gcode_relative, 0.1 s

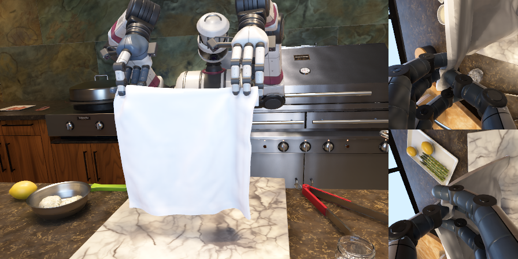R 746 -139 354, 60 -6 -80, -79 8 -60, 0, tips 0 -12 142, 23 -14 139, 0 6 148, -23 -12 141. L 773 137 353, 60 -6 -80, -79 7 -60, 0, tips 0 -2 142, 23 -11 143, 0 -19 150, -23 13 139. Camera 1416 134 436, -96 -17 -24, -16 99 -5

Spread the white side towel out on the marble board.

T1 G91 G1 X5.1 Y-1.9 Z6.0 A-0.3 B-1.1 C0.1 S0.0
T2 G91 G1 X6.1 Y-1.5 Z6.5 A0.0 B-1.1 C0.0 S0.0
